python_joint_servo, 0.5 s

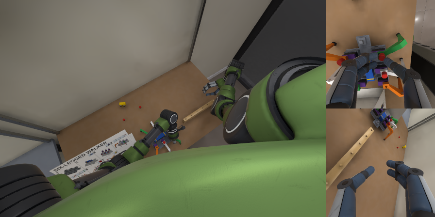R joints 45 25 58 0 -107 -117, 426 -458 184, 1 81 -59, 44 53 73, 27, tips 0 -22 146, 12 21 147, -12 22 147. L joints -58 4 82 35 -104 63, 224 -126 106, 0 -1 -100, -100 -4 0, 13, tips 0 16 145, 12 -14 146, -12 -14 146. Torso joints 845. Base. Camera 88 -22 1005, 36 -12 -93, -32 -95 0
right.servo_j([0.793, 0.442, 1.020, 0.001, -1.861, -2.037])
right.gripper.move(0.027)
right.move_thumb(0.000, -0.022, 0.146)
right.move_index(0.012, 0.021, 0.147)
right.move_middle(-0.012, 0.022, 0.147)
left.servo_j([-1.016, 0.066, 1.425, 0.613, -1.823, 1.105])
left.gripper.move(0.013)
left.move_thumb(0.000, 0.016, 0.145)
left.move_index(0.012, -0.014, 0.146)
left.move_middle(-0.012, -0.014, 0.146)
torso.move(0.845)
base.move(0.000, 0.000, 0.000)

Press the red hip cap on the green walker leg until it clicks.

right.servo_j([0.793, 0.442, 1.017, 0.001, -1.859, -2.037])
right.move_thumb(0.000, -0.022, 0.145)
right.move_index(0.012, 0.022, 0.147)
left.servo_j([-1.028, 0.066, 1.392, 0.612, -1.789, 1.095])
left.gripper.move(0.022)
left.move_thumb(0.000, 0.019, 0.145)
left.move_index(0.012, -0.019, 0.147)
left.move_middle(-0.012, -0.019, 0.147)
